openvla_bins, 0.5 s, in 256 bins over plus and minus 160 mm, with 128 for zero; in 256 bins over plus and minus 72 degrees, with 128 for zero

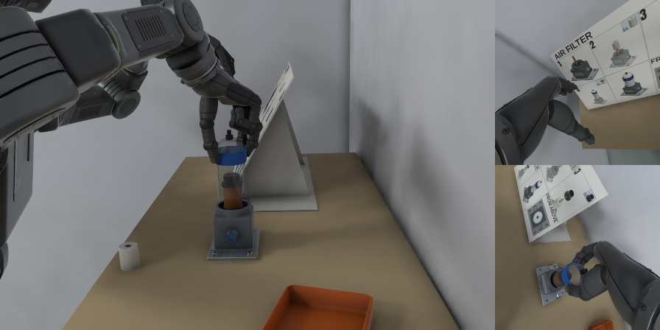R -28 -24 824, 5 96 26, 74 -21 64, 44, tips 14 16 124, 24 75 125, 6 76 126, -10 43 56, -22 42 51. L -100 -218 1280, 4 96 26, -97 10 -21, 96, tips 15 12 123, 21 -106 124, 4 -106 125, -13 -107 122, -28 -104 102. Base. Camera 357, -4 -96 -26

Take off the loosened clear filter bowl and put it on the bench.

97 80 148 131 201 148 78 129 127 128 128 128 128 128 128 128 128 128 128 128 128 128 128 128 128 128 128 128 255 128 128 128 128 128 128 128 128 128 128 128 128 128 128 128 128 128 128
